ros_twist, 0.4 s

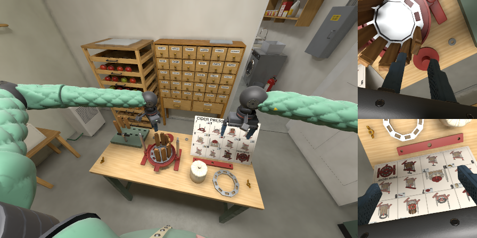R 568 -190 353, 0 0 -100, 0 100 0, 110. L 634 256 255, 0 0 -100, 72 70 0, 32. Camera 146 15 802, 73 13 -67, 17 -99 0

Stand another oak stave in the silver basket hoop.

right_twist: {linear: {x: 0.000, y: -0.001, z: 0.000}, angular: {x: 0.00, y: 0.00, z: 0.00}}
right_gripper: {position: 0.110}
left_twist: {linear: {x: 0.017, y: 0.038, z: 0.177}, angular: {x: 0.00, y: -0.01, z: 0.70}}
left_gripper: {position: 0.032}
